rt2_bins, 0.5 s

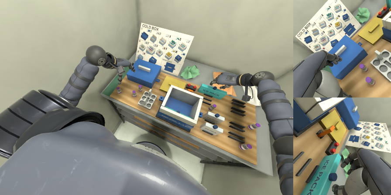R 686 -195 125, 37 1 -93, -1 100 1, 29, tips 15 16 125, 15 77 125, 6 43 74, -10 40 66, -21 39 59. L 421 318 225, 0 0 -100, -98 17 0, 96, tips 15 12 123, 21 -106 124, 4 -106 125, -13 -107 122, -28 -104 102. Base. Camera 110 30 684, 44 23 -87, 45 -89 0

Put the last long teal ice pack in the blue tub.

0 128 126 115 128 128 128 199 128 133 128 128 125 128 128 128 128 128 128 128 128 128 128 128 128 128 128 128 128 0 128 128 128 128 128 128 128 128 128 128 128 128 128 128 128 128 128 128
